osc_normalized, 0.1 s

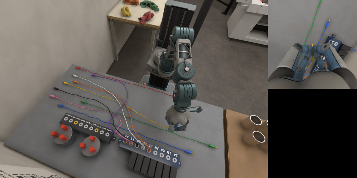R 630 233 115, 20 15 -97, 94 -31 14, 8, tips 0 -12 158, 13 0 158, 0 15 159, -14 0 159. Base. Camera 929 117 806, -52 -22 -83, -42 91 2

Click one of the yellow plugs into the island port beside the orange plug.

[0.070, -0.014, 0.011, -0.132, -0.085, 0.063, 1.00, 0.000, 0.000, 0.000, 0.000, 0.000, 0.000, 0.000, 0.000, 0.000, 0.000, 0.000, 0.000, 0.000, 0.000, 0.000]
